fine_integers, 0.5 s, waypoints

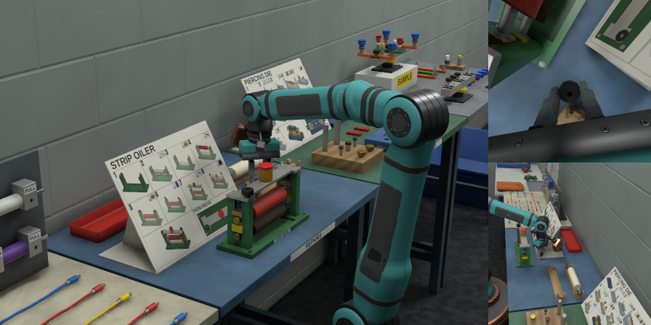R 426 -237 909, 0 0 -100, 85 53 0, 31. Base. Camera -169 1783 1724, 28 -90 -34, -95 -30 0
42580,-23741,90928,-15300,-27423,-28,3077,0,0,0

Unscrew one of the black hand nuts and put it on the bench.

43642,-24221,85394,-19652,-24538,35,0,21,27,0
